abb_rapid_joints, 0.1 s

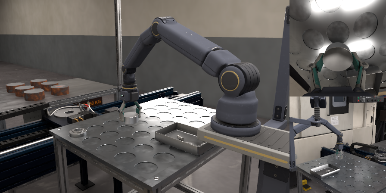R joints 7 60 -5 69 6 51 -2, 643 -94 70, 0 0 -100, -20 -98 0, 75. Camera -172 654 456, 67 -70 -25, -72 -69 -1
MoveAbsJ [7.0,60.4,-5.4,69.1,6.0,50.8,-1.9], vmax, fine, tool0;
g_MoveTo 75.3;

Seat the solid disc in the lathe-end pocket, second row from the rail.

MoveAbsJ [2.0,61.6,-5.1,66.2,5.6,52.4,1.3], vmax, fine, tool0;
g_MoveTo 65.8;
